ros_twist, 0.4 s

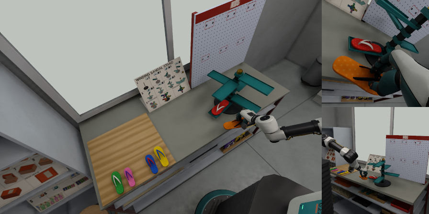R 283 -479 129, 13 -8 -99, 70 -70 15, 12, tips 15 31 124, 23 61 125, 6 57 124, -10 43 56, -22 42 50. Base. Camera 309 176 1025, 43 -44 -79, -81 -57 -12

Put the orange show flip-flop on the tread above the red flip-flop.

twist: {linear: {x: 0.018, y: -0.046, z: 0.019}, angular: {x: -0.05, y: -0.10, z: -0.79}}
gripper: {position: 0.000}
thumb: {thumb_x: 0.003, thumb_y: 0.000, thumb_z: 0.000}
index: {index_x: 0.000, index_y: 0.000, index_z: 0.000}
middle: {middle_x: -0.001, middle_y: 0.002, middle_z: 0.003}
ring: {ring_x: 0.000, ring_y: 0.000, ring_z: 0.000}
little: {little_x: 0.000, little_y: 0.000, little_z: 0.000}
cmd_vel: {linear: {x: 0.000, y: 0.000}, angular: {z: 0.000}}
